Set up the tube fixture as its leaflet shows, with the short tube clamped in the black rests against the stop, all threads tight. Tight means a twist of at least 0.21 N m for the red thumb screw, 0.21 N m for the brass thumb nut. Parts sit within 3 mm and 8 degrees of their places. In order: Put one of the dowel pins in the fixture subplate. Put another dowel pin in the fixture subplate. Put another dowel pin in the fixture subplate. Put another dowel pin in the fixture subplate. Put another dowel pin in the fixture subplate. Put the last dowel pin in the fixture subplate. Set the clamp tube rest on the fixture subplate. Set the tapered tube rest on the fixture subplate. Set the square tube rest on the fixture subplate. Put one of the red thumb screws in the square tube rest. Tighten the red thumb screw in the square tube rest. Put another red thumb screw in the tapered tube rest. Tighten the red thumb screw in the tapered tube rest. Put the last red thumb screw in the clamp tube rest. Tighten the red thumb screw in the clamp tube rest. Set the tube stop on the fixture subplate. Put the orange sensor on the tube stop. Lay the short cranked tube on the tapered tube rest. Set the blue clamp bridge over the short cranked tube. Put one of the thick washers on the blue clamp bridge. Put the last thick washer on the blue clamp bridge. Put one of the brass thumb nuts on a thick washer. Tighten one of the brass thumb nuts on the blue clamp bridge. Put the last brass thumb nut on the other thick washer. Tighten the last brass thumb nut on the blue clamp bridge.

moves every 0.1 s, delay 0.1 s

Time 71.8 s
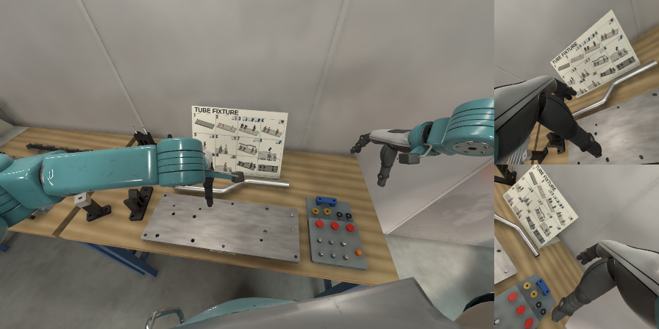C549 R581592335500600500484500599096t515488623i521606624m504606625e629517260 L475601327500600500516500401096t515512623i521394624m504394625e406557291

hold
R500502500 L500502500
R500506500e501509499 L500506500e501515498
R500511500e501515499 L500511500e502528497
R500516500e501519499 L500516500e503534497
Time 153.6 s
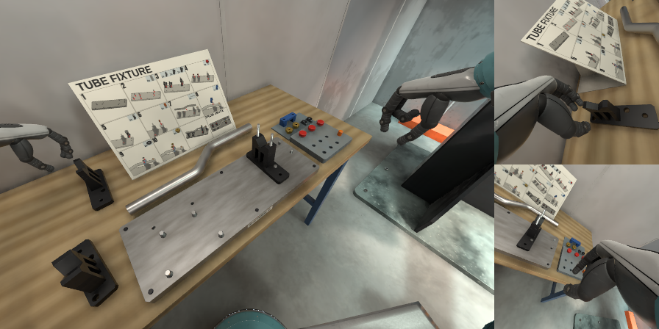C549 R575559327500600500467500594014t515526624i515568626m506544574e633533256 L375590338500600500473500404033t515477624i524430625m507430625e368535244

L503501499500519500500
L503502500500519500500
L503502500500519500500
L503503500500519501500
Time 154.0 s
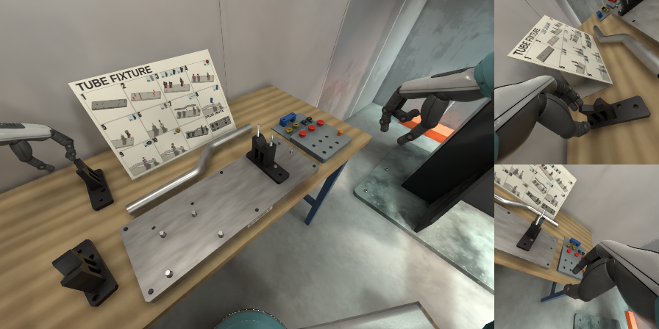C549 R575559327500600500467500594014t515526624i515568626m506544574e633533256 L376590338500600500447501415033t515477624i524430625m507430625e369537248

L502503500500519501500
L502503499499519500500
L502503500499517500500e509500518
L501502500500511500500
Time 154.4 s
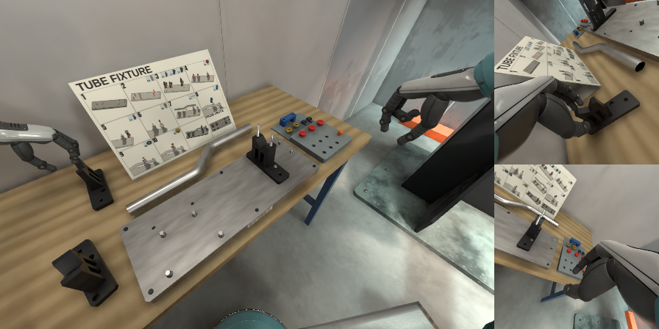C549 R575559327500600500467500594014t515526624i515568626m506544574e633533256 L377592338500600500425500434033t515477624i524430625m507430625e372539255

hold
hold
hold
L507497500
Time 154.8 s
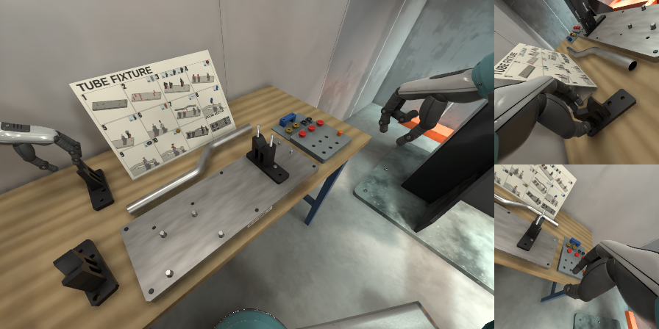C549 R575560327500600500467500594014t515526624i515568626m506544574e633533256 L377592338500600500421500439033t515477624i524430625m507430625e373539258

L514495500
L516499499
L515504499
L510504500
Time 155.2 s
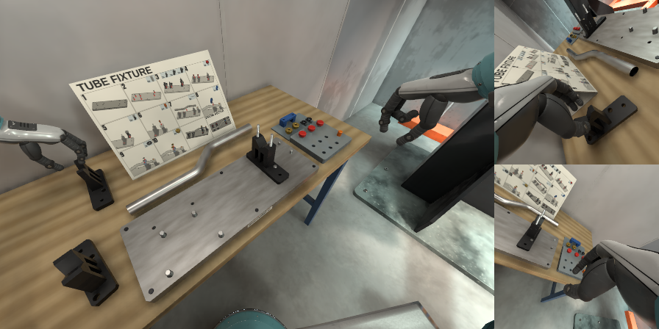C549 R575560327500600500467500594014t515526624i515568626m506544574e633533256 L384592338500600500421500439033t515477624i524430625m507430625e372539256

hold
hold
hold
L499509500
L499519500499500500500t500497500i500503500m500502500
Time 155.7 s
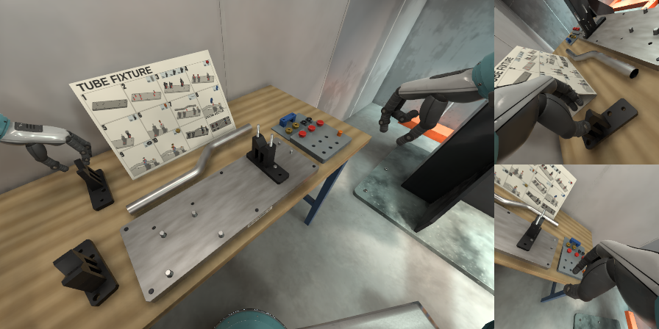C549 R575560327500600500467500594014t515526624i515568626m506544574e633533256 L385592338500600500421500439033t515477624i524430625m507430625e372539256

L500523500t500495500i500505500m500505500
L500522501i500505500
L500513500t500496500i499505500m500505500
L500504500t500496500i500505500m500505500
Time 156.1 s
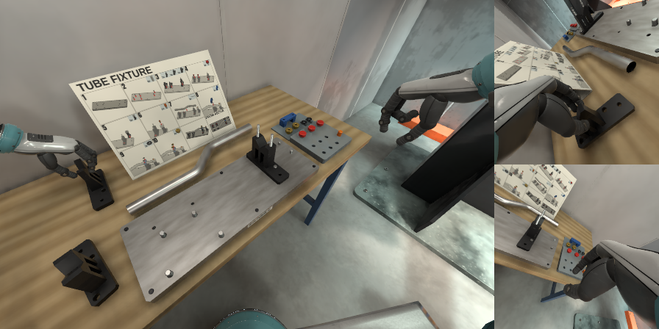C549 R575560327500600500467500594014t515526624i515568626m506544574e633533256 L384601338500600499421500439025t515473624i524434625m507434625e373543257

Lt500496500i500506500m500505500
Lt500496500i500506500m500505500
Lt500496500i500504500m500505500
Lt500496500i500500499m499500500
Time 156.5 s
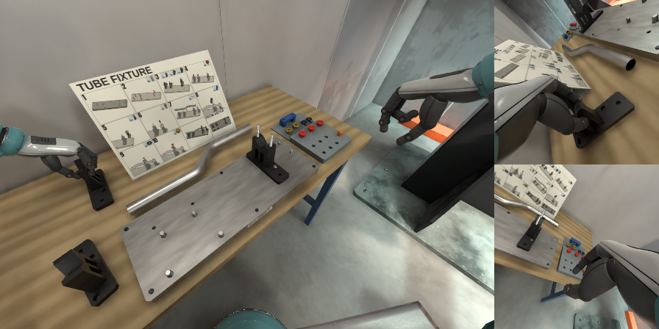C549 R575560327500600500467500594014t515526624i515568626m506544574e633533256 L384602338500600499421500439014t515469624i524440626m507440625e373543257

Lt501493498i499505498m499503498
Lt502485495i498509497m499507496
Lt502480492i497513496m499511495
L500493500
L500486500t502480493i498513496m500511496
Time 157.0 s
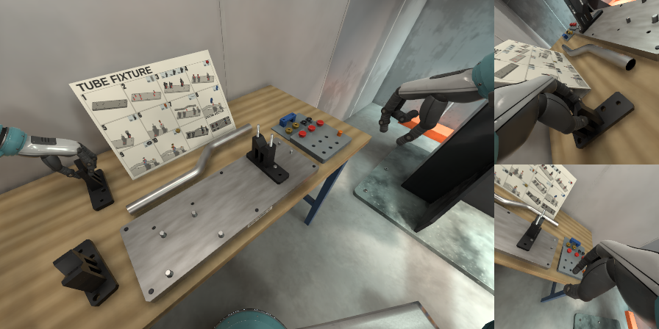C549 R575560327500600500467500594014t515526624i515568626m506544574e633533256 L384602338500600499421499439011t515467624i523441626m506441625e373543257

L500480500e498490498
L501479500e499489498
L501486500
hold
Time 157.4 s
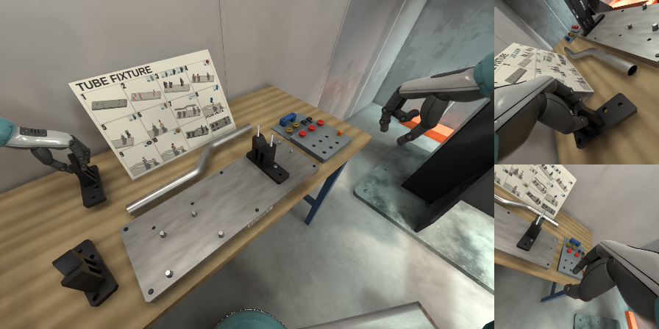C549 R575559327500600500467500594014t515526624i515568626m506544574e633533256 L384595338500600500421500439011t515467624i525442626m507441625e372540256

L500499500
hold
hold
hold
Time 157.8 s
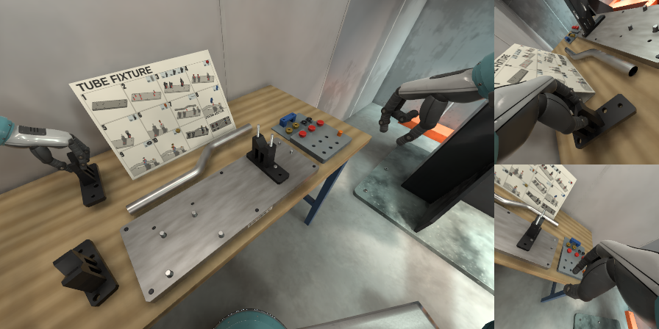C549 R575560327500600500467500594014t515526624i515568626m506544574e633533256 L384595338500600499421500439011t515467624i525442626m507441625e373540256

hold
L501498500
hold
hold
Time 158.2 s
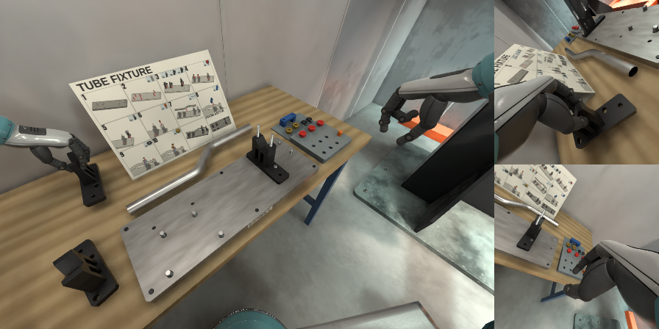C549 R575560327500600500467500594014t515526624i515568626m506544574e633533256 L385595338500600499421500439011t515467624i525442626m507441625e373540256

hold
B500499504
B498497514
B496494527
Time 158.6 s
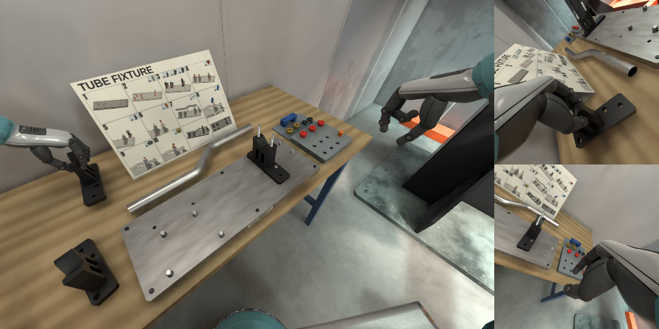C549 R575560327500600500467500594014t515526624i515568626m506544574e633533255 L385595338500600499421500439011t515467624i525442626m507441625e373540257

B494492541
B493490553
B492488562
B491486567
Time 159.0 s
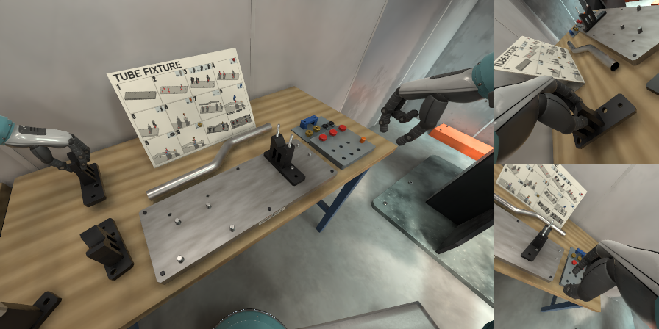C549 R575560327500600500467500594014t515526624i515568626m506544574e633533256 L385595338500600499421500439011t515467624i525442626m507441625e373540256

B490486570
B491486570
B491487566
B492488560
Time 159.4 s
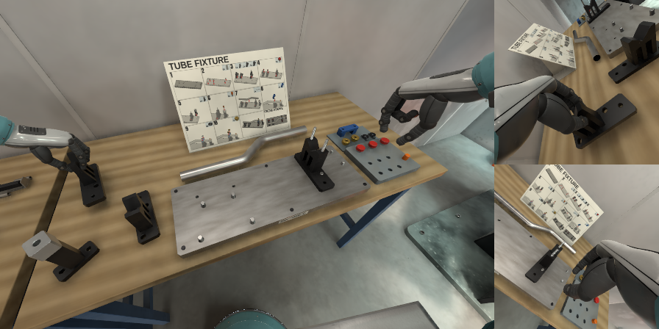C549 R575560327500600500467500594014t515526624i515568626m506544574e633533253 L384595338500600500421500439011t515467624i525442626m507441625e373540260

Lt503479492 B493490551
B495492539
B497495526
B499498512
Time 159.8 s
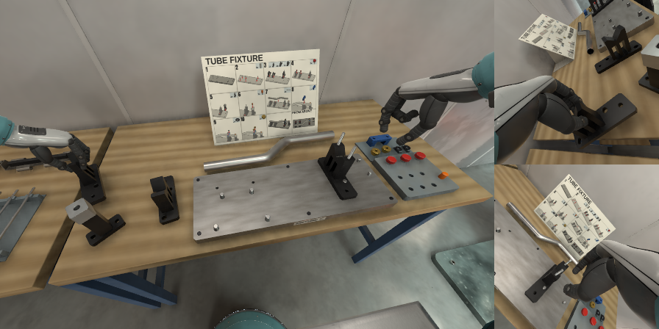C549 R575560327500600500467500594014t515526624i515568626m506544574e633533255 L385595338500600500421500439011t515467624i525442626m507441625e373540258

hold
hold
hold
hold
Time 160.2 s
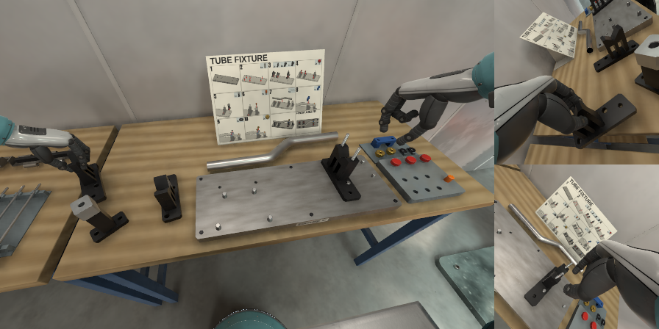C549 R575560327500600500467500594014t515526624i515568626m506544574e633533256 L385595338500600499421500439011t515467624i525442626m507441626e373540256

L500486500
L500474500
L500464500
L500460499
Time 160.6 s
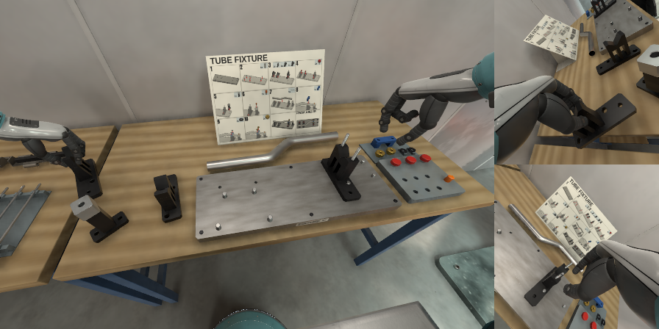C549 R575560327500600500467500594014t515526624i515568626m506544574e633533256 L385588338500600499421500439011t515467624i525442626m507441626e372538256

L500458500
L500459500
L501463500e503485504
L501470499e503484503
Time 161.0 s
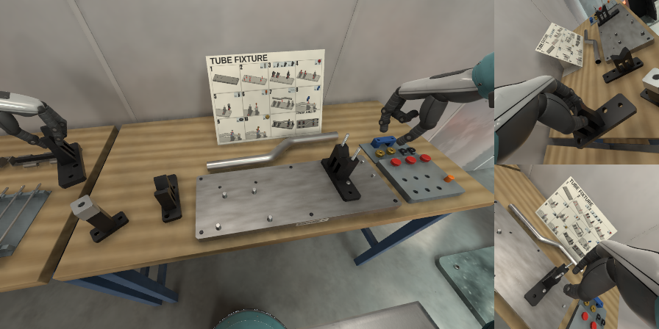C549 R575560327500600500467500594014t515526624i515568626m506544574e633533256 L385571338500600500421500439011t515467624i525442626m507441626e373533257

L500482500e502492503
Re500500500 L500492500e501497501
hold
hold
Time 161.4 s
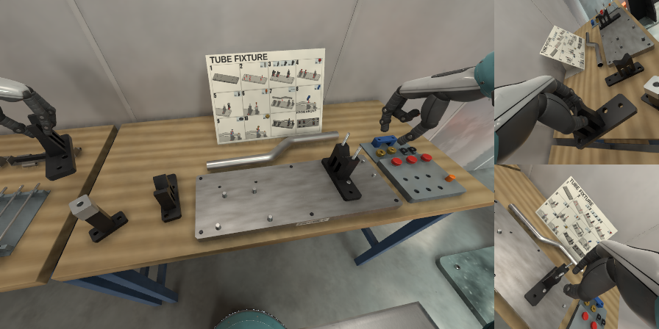C549 R575559327500600500467500594014t515526624i515568626m506544574e633533255 L385564338500600499421500439011t515467624i525442626m507441626e374529257

hold
hold
hold
L500499500
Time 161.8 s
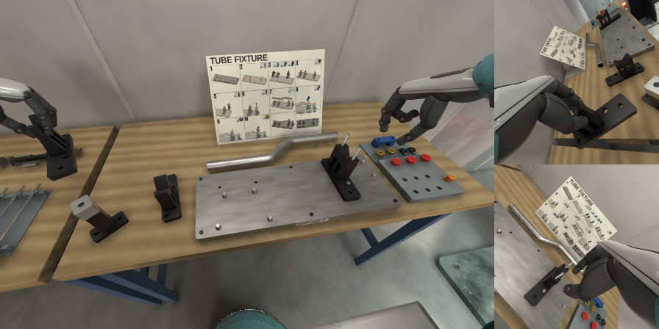C549 R575560327500600500467500594014t515526624i515568626m506544574e633533255 L385565338500600499421500439011t515467624i525442626m507441626e374529257

hold
Lt504479492m498511494
hold
L500499500
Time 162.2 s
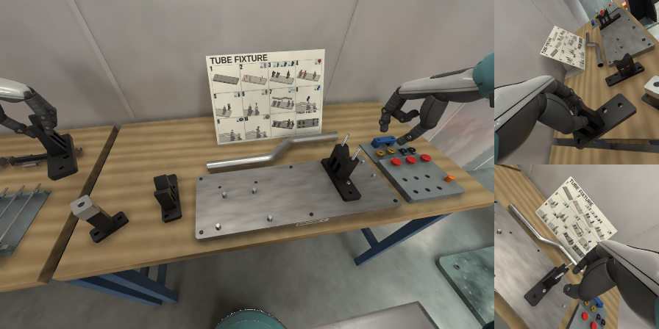C549 R575560327500600500467500594014t515526624i515568626m506544574e633533256 L384565338500600499421500439011t515467624i525442626m506441625e374529258

B499498501
B497490505
B494478511
B490467516
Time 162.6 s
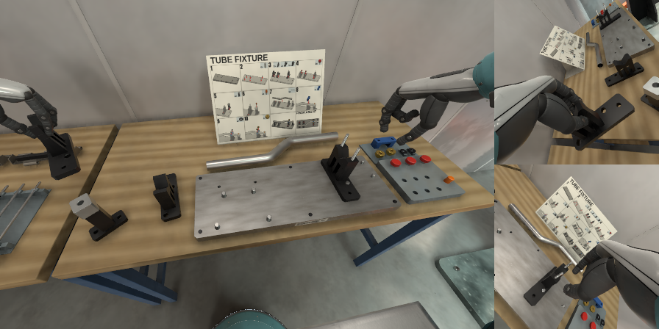C549 R575559327500600500467500595014t515526624i515568626m506544574e633533255 L385565338500600499421500439011t515467624i524442626m506442625e374529258

B487458520
B485451525
B484445528
B483441530
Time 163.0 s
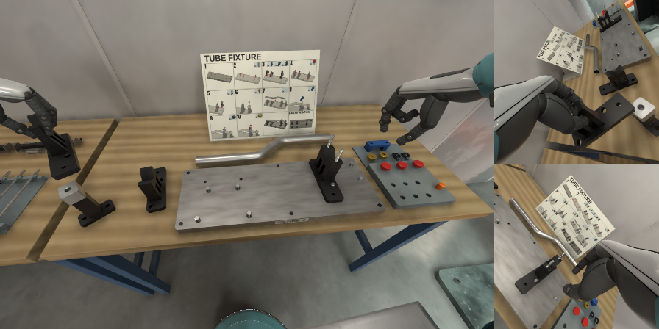C549 R575559327500600500467500594014t515526624i515568626m506544574e631533255 L384565338500600499421500439011t516467624i524442626m506442625e372529260

B482439530
B482439530
Lt502479492i497512495m500509495 B484442529
B485447527
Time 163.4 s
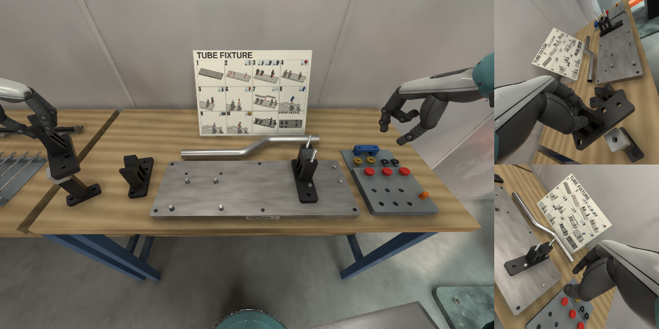C549 R575559327500600500467500594014t515526624i515568626m506544574e633533256 L384565338500600500421500439011t515467624i524442626m506442625e374529258

B487454523
B489463519
B491472514
B494483509
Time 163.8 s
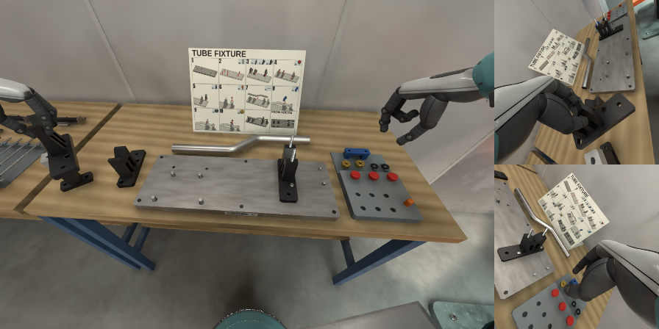C549 R575560327499600500467500594014t515526624i515568626m506544574e631533255 L384565338500600500421500439011t515467624i524442626m506442625e372529259

L499499500 B498493504
hold
hold
hold
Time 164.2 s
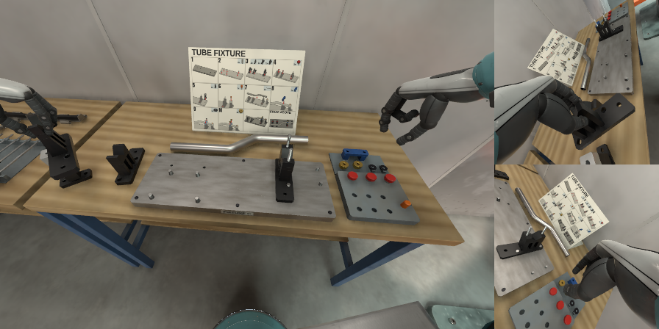C549 R575560327500600500467500594014t515526624i515568626m506544574e633533255 L384565338500600499421500439011t515467624i524442626m506442625e374529258

hold
hold
hold
L509497500500492500500
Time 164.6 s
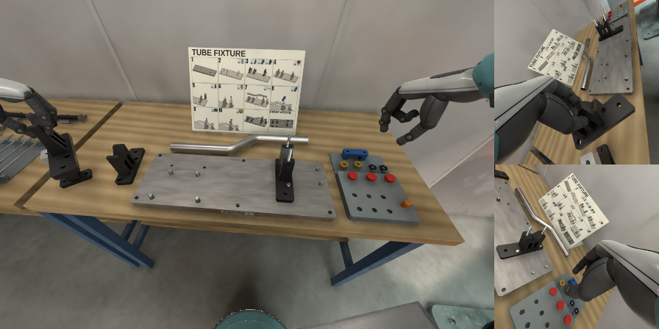C549 R575560327500600500467500594014t515526624i515568626m506544574e633533256 L384565338500600499421500439011t515467624i524442626m506442625e374529258

L518495499500484500500
L522496498500482500500
L523499499500482500500
L524502500500481500500
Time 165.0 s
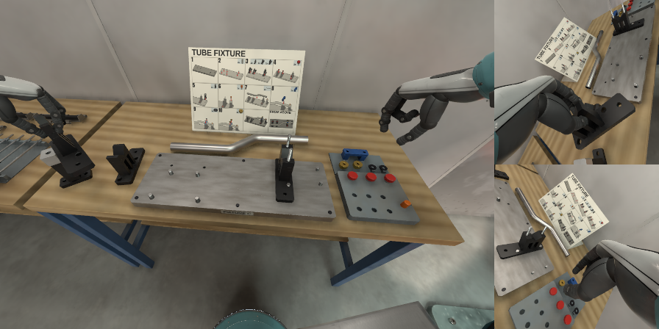C549 R575559327500600500467500594014t515526624i515568626m506544574e633533256 L392564338500600499436499423011t515467624i524442626m506442625e371528253

L523502500501481500500
L523502499501481499500
L523503499500481499500
L523504500500481500500e502494501
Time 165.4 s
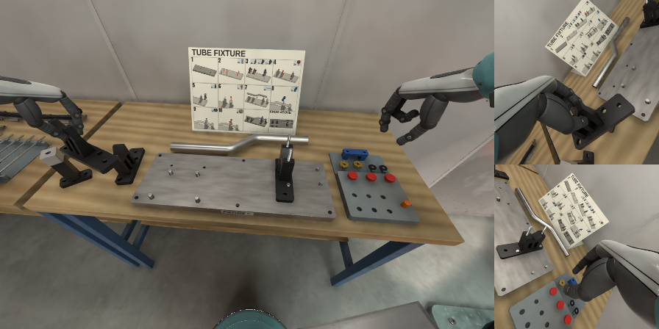C549 R575559327500600500467500594014t515526624i515568626m506544574e633533256 L403566338500600499463500407011t515467624i524442626m506442625e370528249

L523504500500481500500e503493504
L523503499500481499500e504493507
L523504499500481499500e505494510
L523504500500481500500e507492513
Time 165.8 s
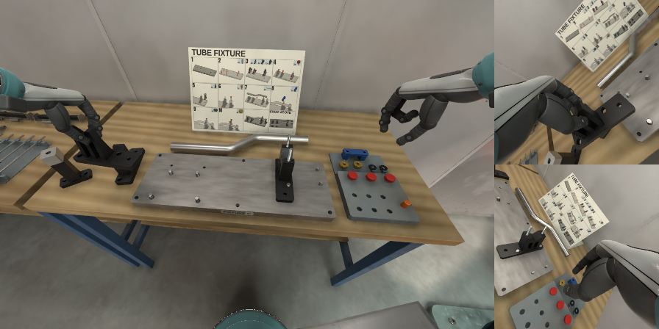C549 R575560327500600500467500594014t515526624i515568626m506544574e633533256 L413569338500600500491500400011t515467624i524442626m506442625e372525252

L523505499500481500500e509492516
L523505499500481500500e512492520
L523505500500481500500e514491522
L523505500500481500500
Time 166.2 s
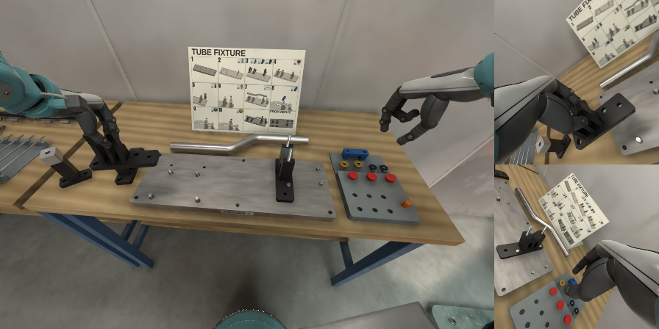C549 R575559327500600500467500594014t515526624i515568626m506544574e633533256 L421571337500600500516500401011t515467624i524442626m506442625e375522257

L522505499500481500500t501479492m500509496
L522505499500481500500
L523505500500481499500
L523506500500481500500
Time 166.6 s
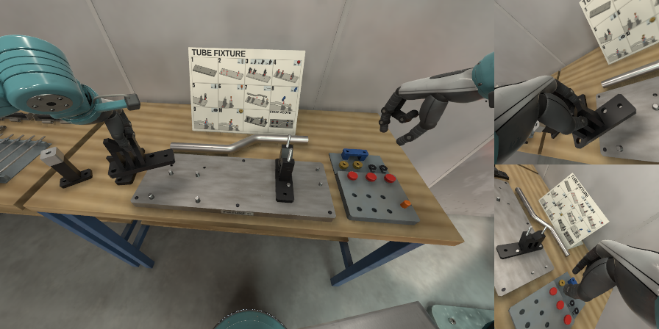C549 R575560327500600500467500594014t515526624i515568626m506544574e633533256 L431574337500600500543500410011t514467624i524442626m507441625e382519268

L523506499500481500500
L523506499500481500500
L522506499500481500500e530497523
L522506499500481500500e531498522
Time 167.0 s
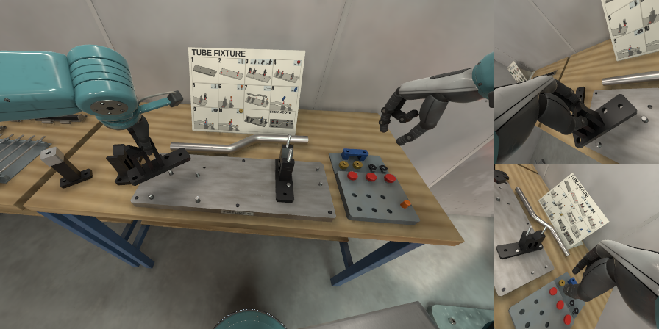C549 R575560327500600500467500594014t515526624i515568626m506544574e633533256 L441577337501600500566500425011t514467624i524442626m507441625e394519279

L522506500500481500500e532501521
L522507500500481500500e531503519
L522507499500482500500t503479493e533500517
L522508499500482500500e535494514
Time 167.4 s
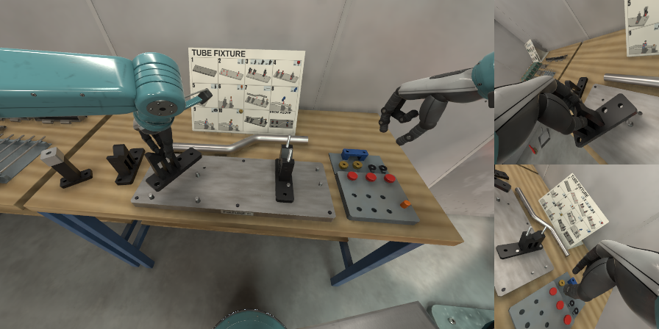C549 R575560327500600500467500594014t515526624i515568626m506544574e633533256 L450581337501600500585500447011t514467624i524442625m507441625e407519288

L522507500500481500500e536490511
L521507499500481500500e535496510
L520509499500482500500e532505510
L517512500500483500500
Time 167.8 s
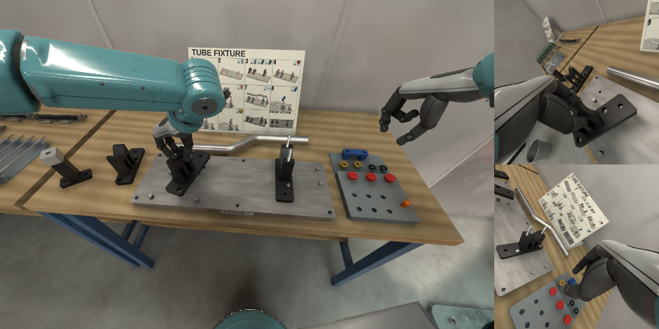C549 R575559327500600500467500594014t515526624i515568626m506544574e633533256 L459585336500600500596500473011t514467624i524442625m507441625e422517293

L513513500500485500500
L507508499500492500500t504479492
L503502499
hold
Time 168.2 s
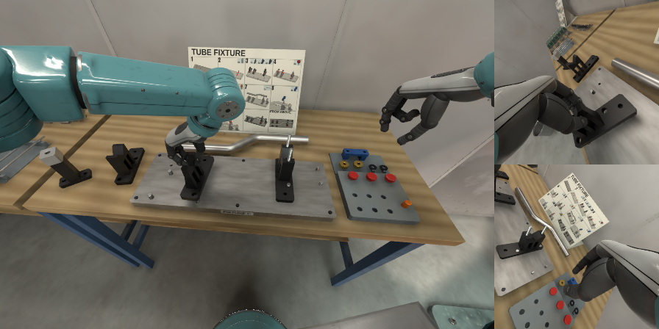C549 R575559327500600500467500594014t515526624i515568626m506544574e633533256 L464589336500600500599500490011t514467624i524442626m507441625e431522296

hold
hold
hold
L499498500500499500500
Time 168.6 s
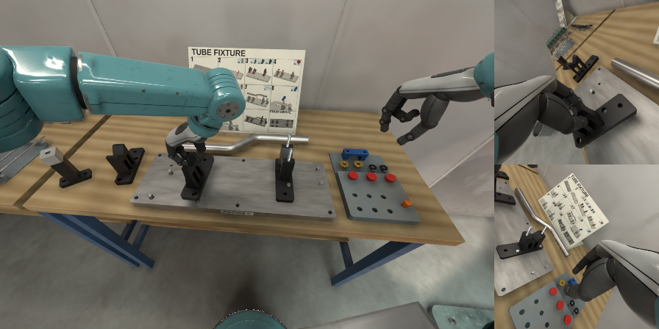C549 R575559327500600500467500594014t515526624i515568626m506544574e633533256 L464589336500600500599500489011t514467624i524442626m507441625e431522296

hold
hold
hold
L498499500501497500500
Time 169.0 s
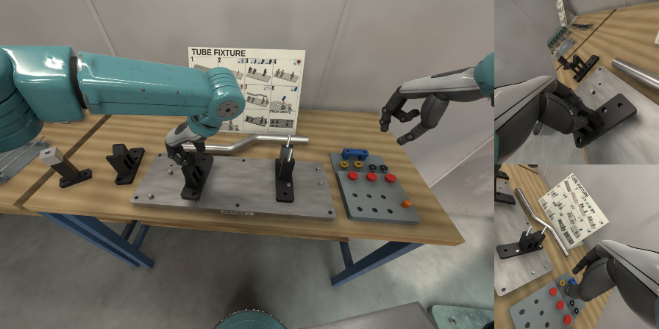C549 R575559327500600500467500594014t515526624i515568626m506544574e633533256 L464589336500600500600500490011t514467624i524442626m507441625e431522296

L498501500502494501500
L498507500501495501500
L500512500
L500514499
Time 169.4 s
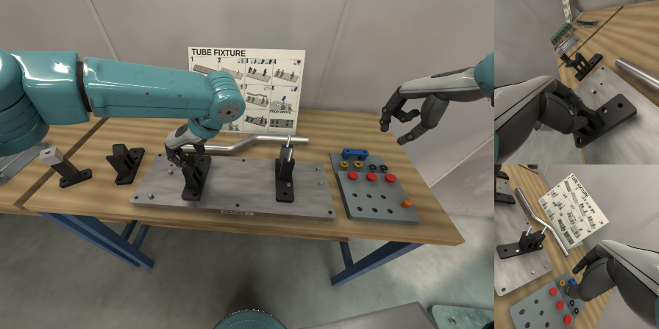C549 R575559327500600500467500594014t515526624i515568626m506544574e633533256 L463592336499600501600501497011t514467624i524442626m507441625e432524296

L500512499
L500507500
hold
hold
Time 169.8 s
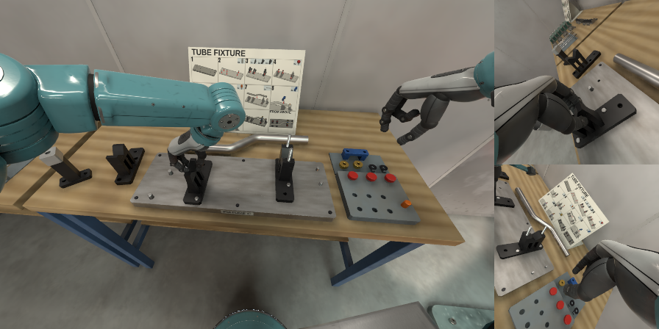C549 R575559327500600500467500594014t515526624i515568626m506544574e633533256 L463596336499600502600501496011t514467624i524442625m507441625e432526297

hold
L500502499t502489497i499506498m499505498
Lt500499500i500499500m500500501
Lt500501500m500499500
L500499500t500501500i500498500m500498500
L500488500t500502500i500498500m500498500
L498476501t500499500i500501500m500500499
L486472504500499500500t500505500i500494500m500495500
